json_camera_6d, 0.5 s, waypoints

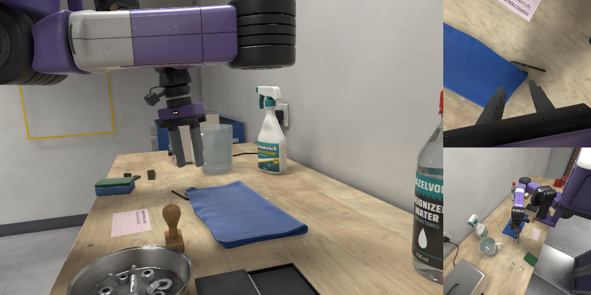R -80 36 798, 16 97 18, -87 6 49, 46. Camera 1140, -5 -98 -18
{"arm": {"position": [-0.080, 0.036, 0.798], "rotation": [-0.464, 0.238, -0.853, -0.870, 0.057, 0.489], "gripper": 0.046}}

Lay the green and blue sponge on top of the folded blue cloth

{"arm": {"position": [-0.114, 0.030, 0.828], "rotation": [-0.632, 0.220, -0.743, -0.761, 0.006, 0.649], "gripper": 0.086}}
